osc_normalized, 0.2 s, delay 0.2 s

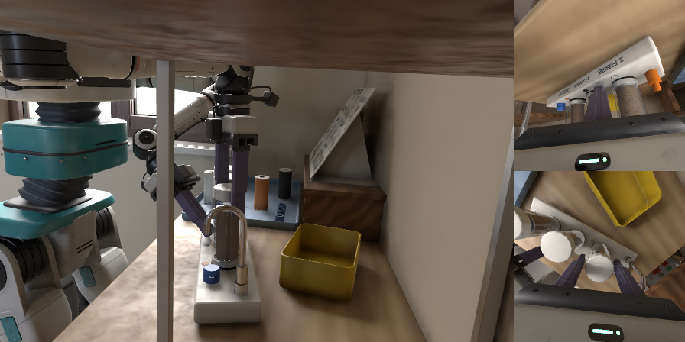R 499 -143 165, 1 0 -100, 64 -76 0, 69. L 418 -32 57, 71 -20 -67, 26 96 0, 0. Base. Camera 706 -806 381, -23 95 -21, 97 24 5

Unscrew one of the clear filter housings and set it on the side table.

[0.000, 0.002, 0.000, 0.000, 0.000, 0.000, -0.08, 0.000, 0.000, 0.000, 0.000, 0.000, 0.000, 1.00, 0.000, 0.000, 0.000]
